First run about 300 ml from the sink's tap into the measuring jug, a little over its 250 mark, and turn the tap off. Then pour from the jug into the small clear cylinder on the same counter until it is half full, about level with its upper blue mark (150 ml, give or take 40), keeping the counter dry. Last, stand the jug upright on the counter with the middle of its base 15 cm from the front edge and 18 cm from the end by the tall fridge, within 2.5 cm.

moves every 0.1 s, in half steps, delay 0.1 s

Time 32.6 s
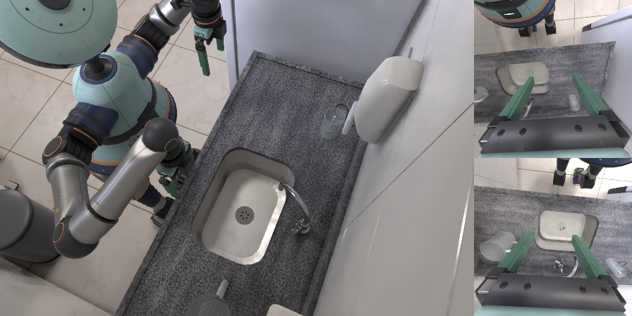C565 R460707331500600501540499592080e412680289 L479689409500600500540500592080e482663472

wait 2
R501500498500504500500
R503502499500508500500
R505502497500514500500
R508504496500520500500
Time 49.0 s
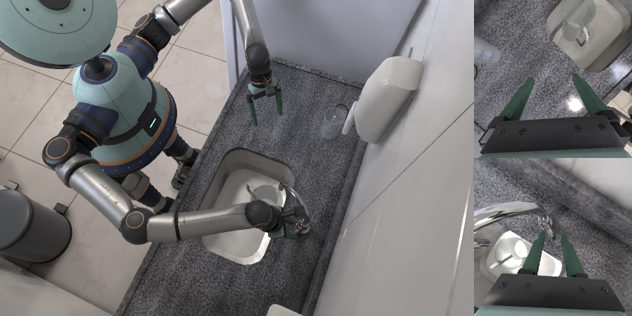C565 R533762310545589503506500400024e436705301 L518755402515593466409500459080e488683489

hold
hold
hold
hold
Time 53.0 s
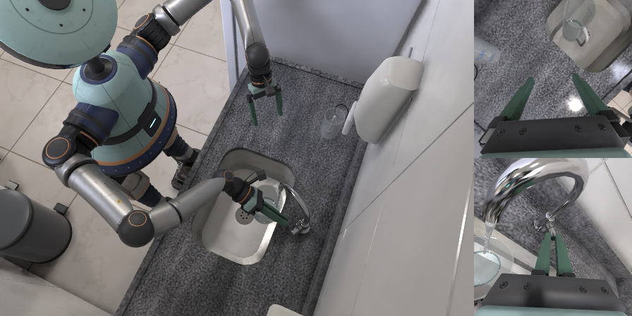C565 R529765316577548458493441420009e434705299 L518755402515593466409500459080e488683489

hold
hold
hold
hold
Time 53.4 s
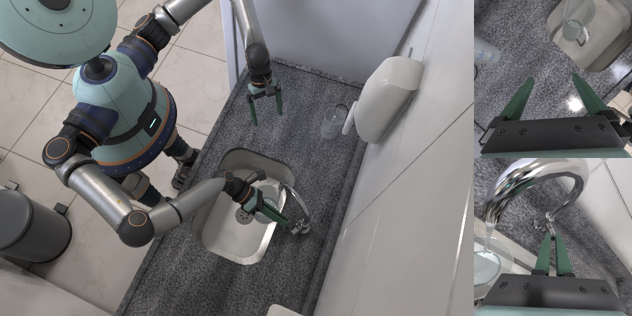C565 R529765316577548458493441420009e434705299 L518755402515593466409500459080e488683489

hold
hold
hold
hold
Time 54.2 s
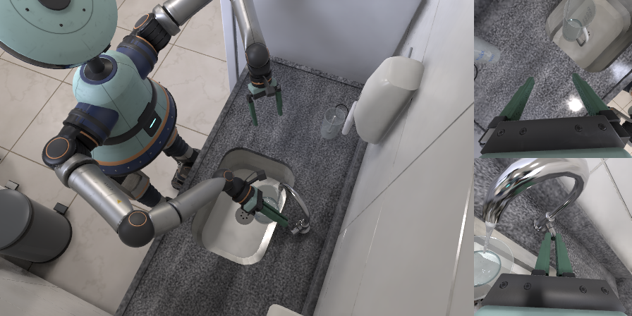C565 R529765316577548458493441420009e434705299 L518755402515593466409500459080e488683489

hold
hold
hold
hold
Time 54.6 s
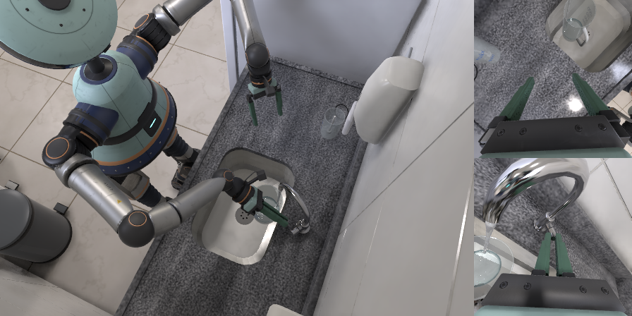C565 R529765316577548458493441420009e434705299 L518755402515593466409500459080e488683489

hold
hold
hold
hold
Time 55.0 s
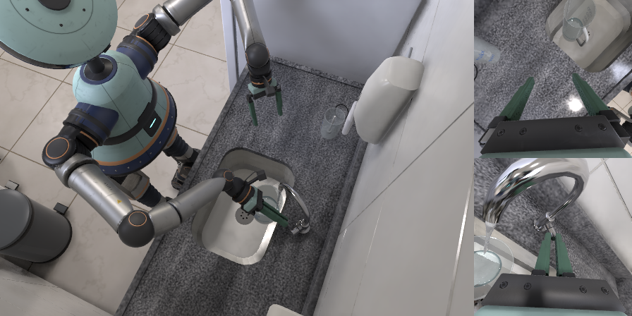C565 R529765316577548458493441420009e434705299 L518755402515593466409500459080e488683489

hold
hold
hold
hold
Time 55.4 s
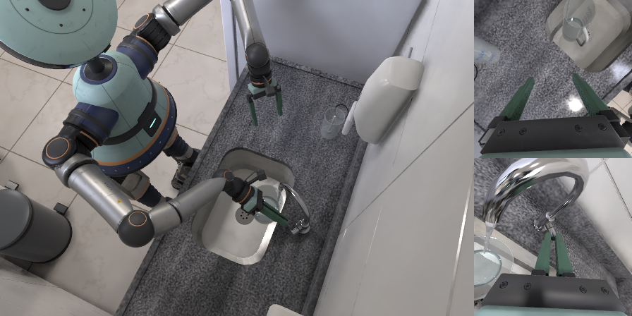C565 R529765316577548458493441420009e434705299 L518755402515593466409500459080e488683489

hold
hold
hold
hold
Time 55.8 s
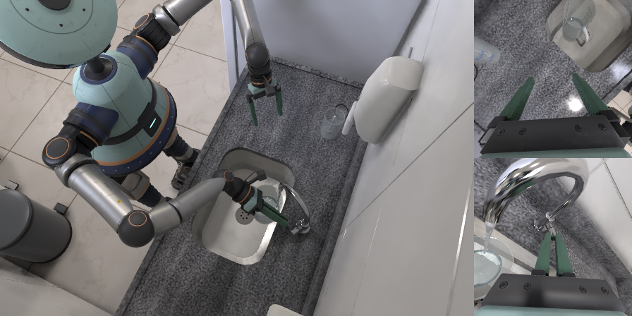C565 R529765316577548458493441420009e434705299 L518755402515593466409500459080e488683489

hold
hold
hold
hold
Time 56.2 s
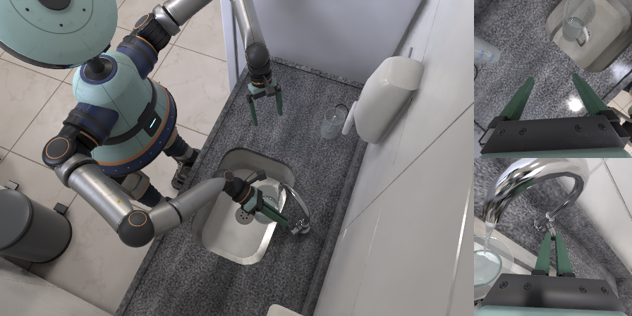C565 R529765316577548458493441420009e434705299 L518755402515593466409500459080e488683489

hold
hold
hold
hold
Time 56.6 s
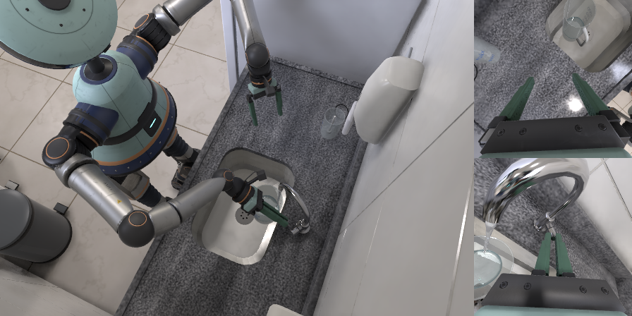C565 R529765316577548458493441420009e434705299 L518755402515593466409500459080e488683489

hold
hold
hold
hold
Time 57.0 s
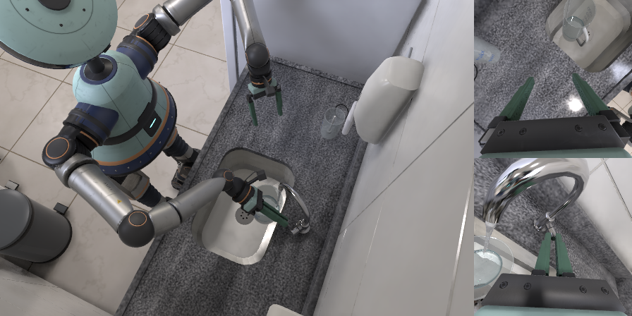C565 R529765316577548458493441420009e434705299 L518755402515593466409500459080e488683489

hold
hold
hold
R503492497498502499500
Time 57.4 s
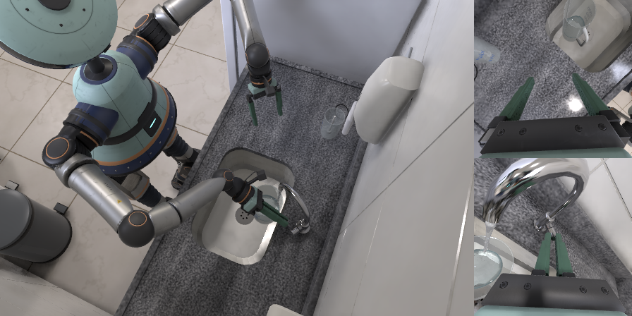C565 R529765316577548458493441420009e434705299 L518755402515593466409500459080e488683489

R506490494506502506500
R507488492519502513500
R510486489526502517500
R511488487527502520500
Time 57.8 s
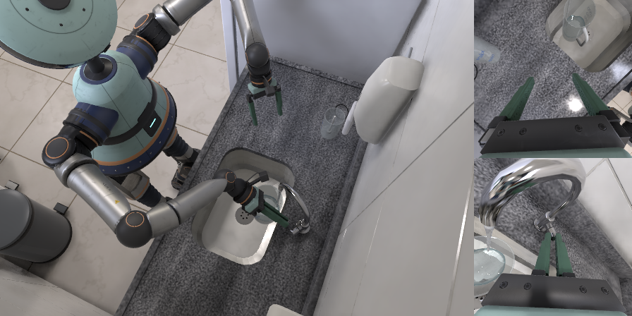C565 R529764315573558463497449414009e432702298 L518755402515593466409500459080e488683489

R511488485530502518500
R512490483530504518500
R512492483530504518500
R515492482530502518500
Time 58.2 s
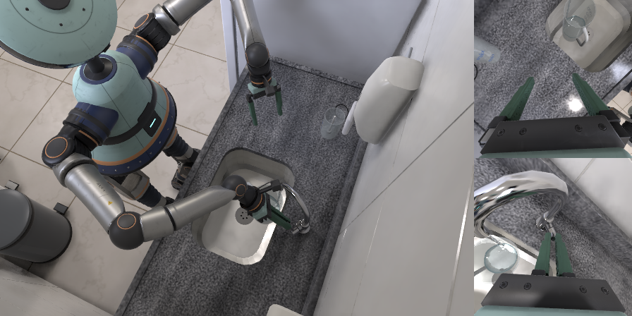C565 R531763314562576479504470405009e431700297 L518755402515593466409500459080e488683489

R515494482530502518500
R515496482528504518500
R515498482528504518500
R515500482525502515500
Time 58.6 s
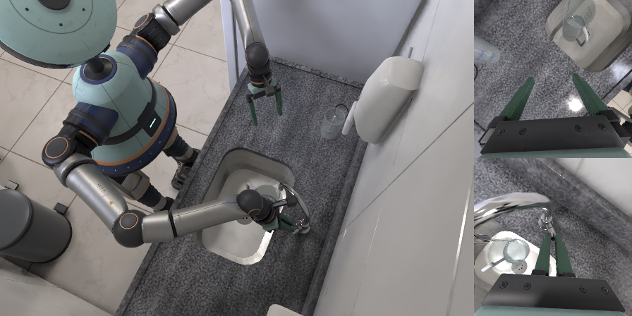C565 R532762311548588498506494400009e435703300 L518755402515593466409500459080e488683489

R514500484523502514500
R513502485518502510500
R511502491509502505500
R509502492
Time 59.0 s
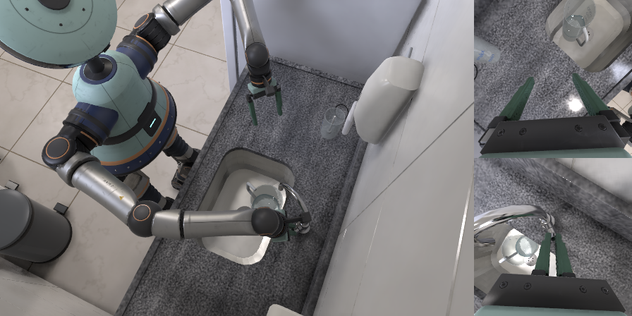C565 R533762310537592513506511401009e440706307 L518755402515593466409500459080e488683489

hold
hold
R508502494496502494531 L496508482500496500460
R506502496491502491500 L485512461498490499460
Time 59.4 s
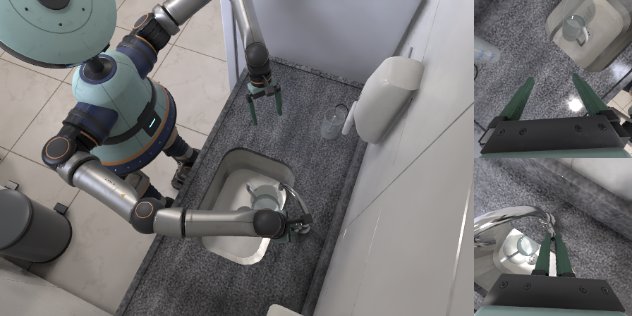C565 R533762310537592513506511401009e440706306 L518755402515593466409500459080e488683488

R503498497487502489500 L472516438498486499460
R492492504486502491500 L464520425497484497500
R486476504490500492500 L458522417497482497500
R479464499495500496500 L458524412496480499500e515480398
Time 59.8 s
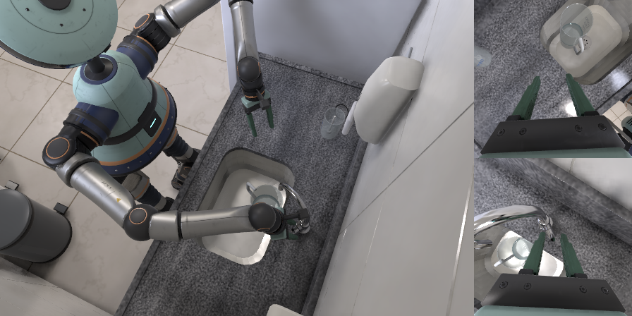C565 R533761310544590504506502400039e435703300 L512759388520592466414501449044e493680472

R464450488498502499500 L461530413494480498500
R448442478499506502500 L462536418495482496500
R432448463501510504500e442462460 L465546423497484497500
R422462451500512506500 L472558432496486499500
